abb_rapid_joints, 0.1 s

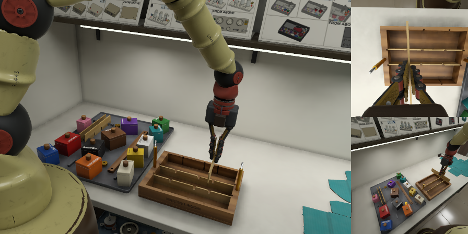R joints 13 19 31 88 1 42 138, 598 -123 1033, -1 1 -100, -47 88 2, 3. Torso joints 344. Base. Camera -55 -549 1545, 65 61 -45, 71 -70 6
MoveAbsJ [12.6,19.3,31.5,87.7,1.1,41.8,138.3], vmax, fine, tool0;
g_MoveTo 3.1;
Set_torso [344.1];
Set_base [0.0,0.0,0.0];

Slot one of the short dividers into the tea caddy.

MoveAbsJ [13.2,22.8,33.6,86.7,0.8,36.5,140.8], vmax, fine, tool0;
g_MoveTo 0.0;
